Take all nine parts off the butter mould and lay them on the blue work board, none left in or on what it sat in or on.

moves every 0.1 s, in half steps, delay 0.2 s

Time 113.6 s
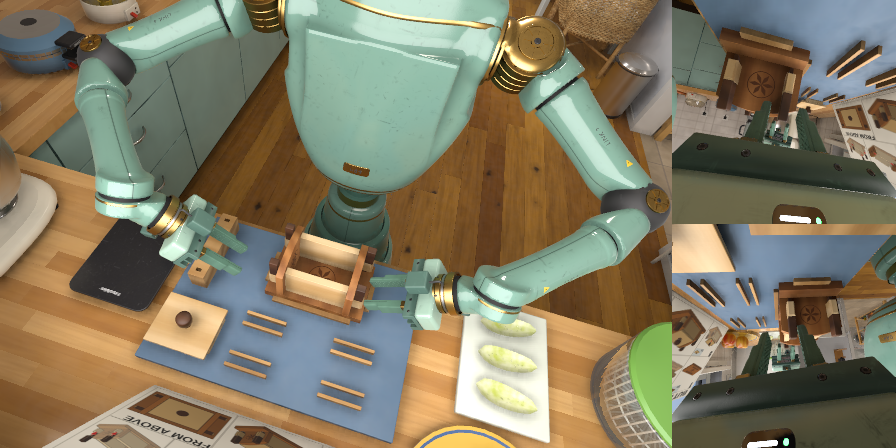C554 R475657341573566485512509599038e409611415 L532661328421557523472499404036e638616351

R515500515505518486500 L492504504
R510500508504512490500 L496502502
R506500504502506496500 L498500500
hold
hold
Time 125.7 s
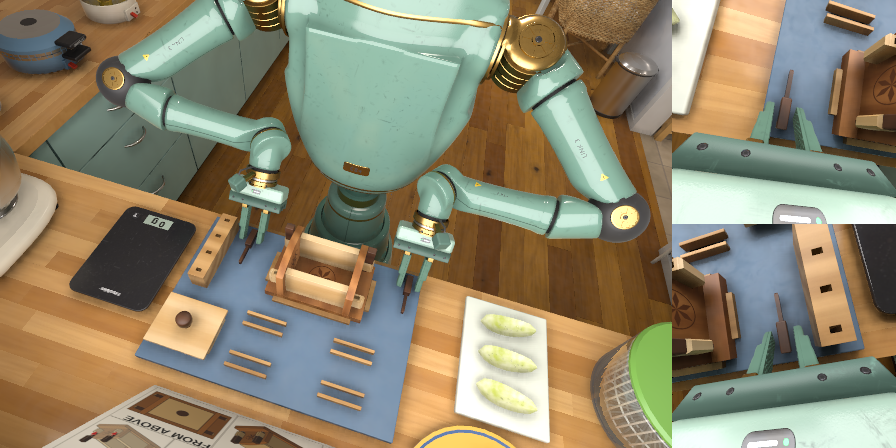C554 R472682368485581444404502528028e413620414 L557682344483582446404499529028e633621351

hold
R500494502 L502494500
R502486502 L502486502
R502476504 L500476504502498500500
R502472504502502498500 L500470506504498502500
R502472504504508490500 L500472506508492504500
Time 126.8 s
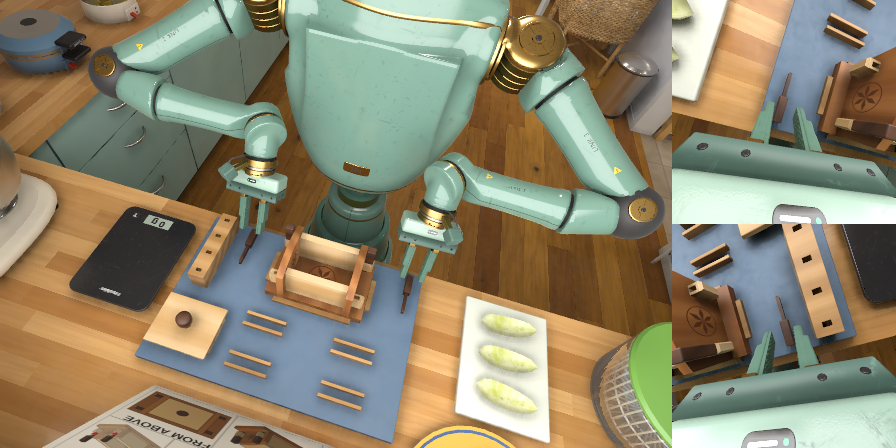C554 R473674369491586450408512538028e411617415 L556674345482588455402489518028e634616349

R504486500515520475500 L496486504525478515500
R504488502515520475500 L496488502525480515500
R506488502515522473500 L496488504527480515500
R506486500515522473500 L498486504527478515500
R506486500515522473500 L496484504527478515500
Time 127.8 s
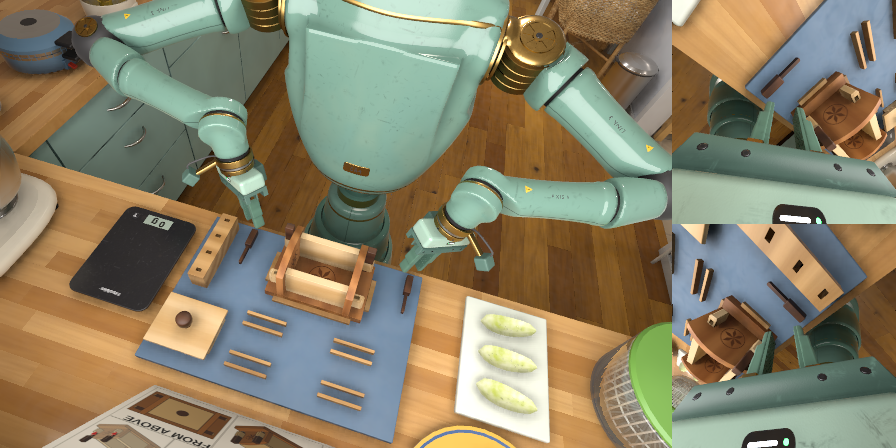C554 R475667370522594474445534576028e405607423 L555667347467594492412467466028e644607353

R512488496515520473500 L488490502527478515500
R512490494515522473500 L488492504527478517500
R512492494513522472500 L486492501525478517500
R514492495513522472500 L486490501527478515500
R514492495515522473500 L486490501527480515500
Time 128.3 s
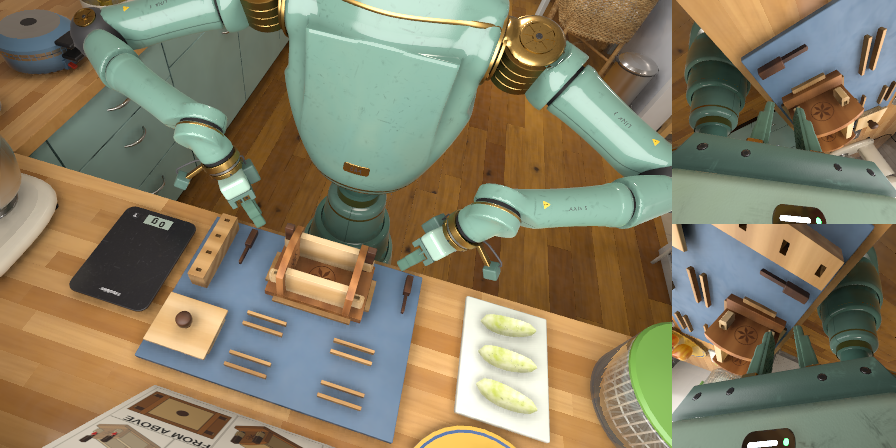C554 R478665369541589480471533590028e404606427 L552664347454589508426467441028e647606356

R514490493515522473500 L486490501527480515500
R512490492515522473500e498496510 L486490501527478515500
R512490492515522473500 L486490501527478515500
R512490492515522473500 L484490501527478515500
R512490492513522472500 L484490499525478515500
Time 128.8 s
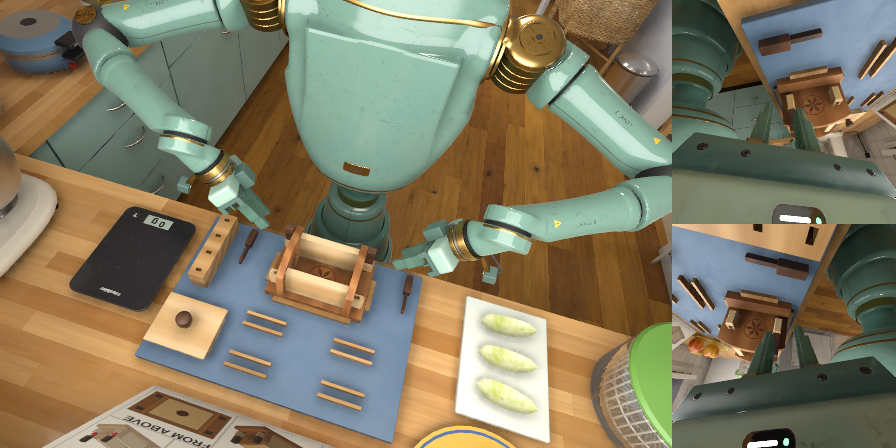C554 R482662367559579482498524597028e403606430 L548661347440578519445476420028e649606358

R510490492513522472500 L486490499525478515500
R510490492513520474500 L486492499523480515500
R512492492513518476500 L486494499523480515500
R516496491513518478500 L482496499522482513500
R522504491509514484500 L478504503516488509500
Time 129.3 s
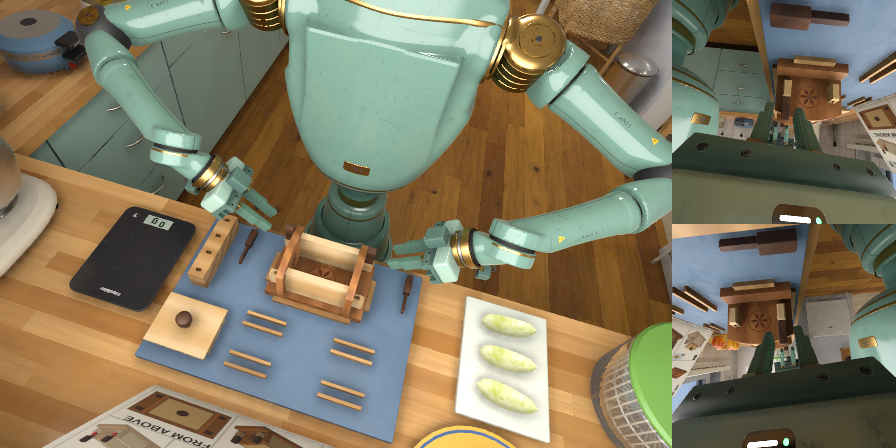C554 R485660365573565478522509597028e403607433 L544659347426564522464491407028e650608360

R526512493504508490500 L474510507510494506500
R526516493 L474516509504496502500
R524518493 L476518509
R520514495 L480514507
R514510497 L486508505
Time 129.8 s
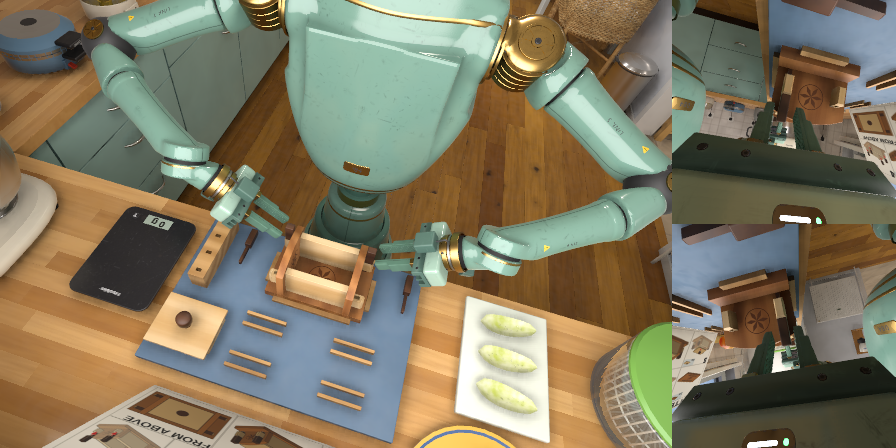C554 R491663363577559475530501595028e405611431 L538662348421557522472499404028e648612359

R508506498 L492504504
R506504500 L496502502
L498502502
hold
hold
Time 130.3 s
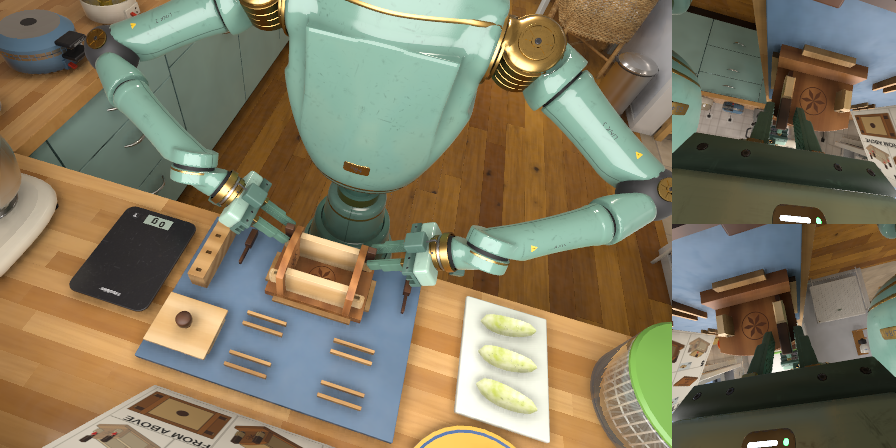C554 R494665362577559475530501595028e406614428 L535664349421557522472499404028e645614357

hold
R500498500500500500472 L500498500500500500472
hold
hold
hold
hold
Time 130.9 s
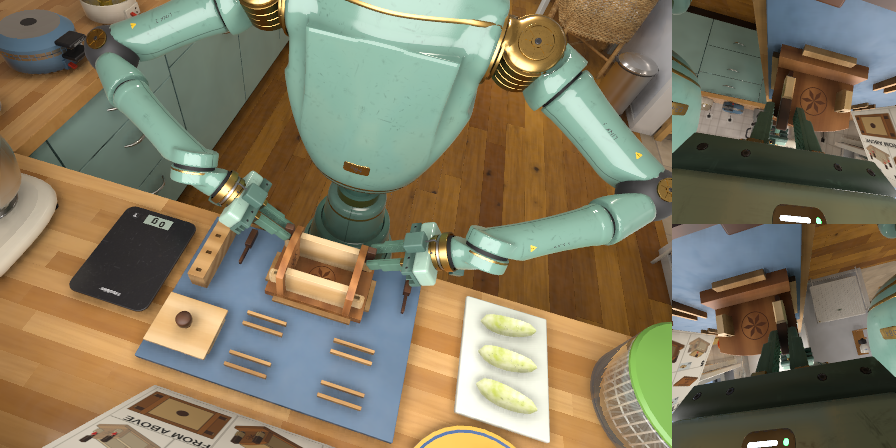C554 R494665362577559475530501595013e406614428 L535664349421557522472499404028e645615357

hold
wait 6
R500498500 L502498500
R500496500 L502496500
R500492502 L500492500
R500488502 L500488500
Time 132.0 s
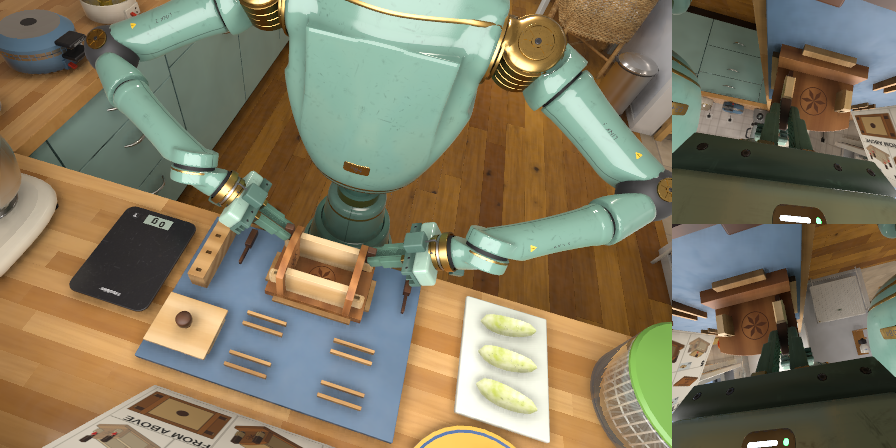C554 R494665362577559475530501595013e406614428 L535664349421557522472499404013e645614357

R500486500 L500486502
R500484500 L500484500
R500480500 L500482500
R502478502 L500478500
R502476502 L500476502
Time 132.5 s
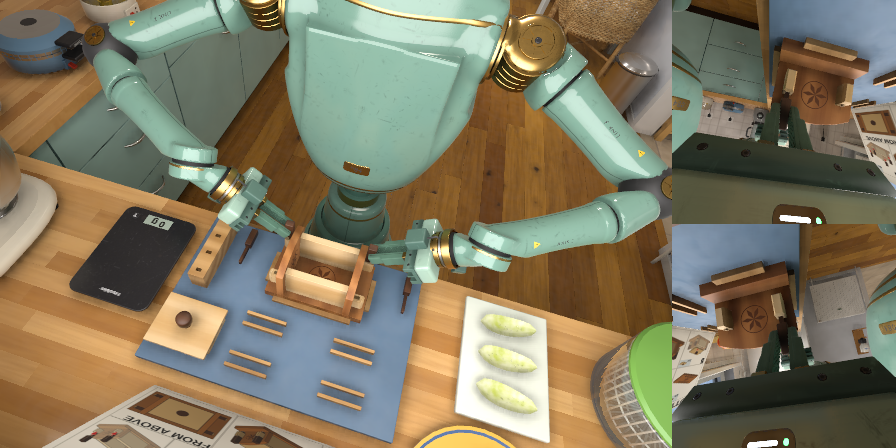C554 R494662362577559475530501595013e406612428 L535661349421557522472499404013e646613357

R500474500 L500474502
R498470500 L500472500
R500470500 L500472500
R500474500 L500472500
R500476500 L500474500
